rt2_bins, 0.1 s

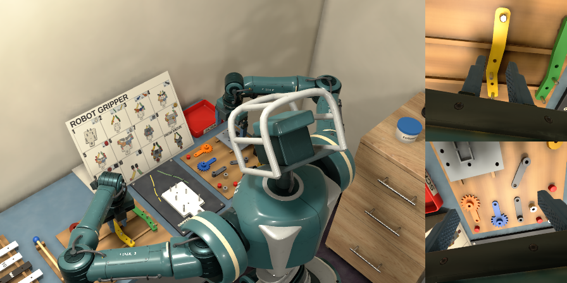R 465 -259 136, 0 0 -100, -100 -1 0, 110. L 442 247 48, 0 0 -100, -12 -99 0, 30. Base. Camera -429 694 1386, 51 -49 -71, -67 -74 3

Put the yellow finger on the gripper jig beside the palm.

0 128 128 128 128 128 128 0 128 129 124 128 128 127 185 128 128 128
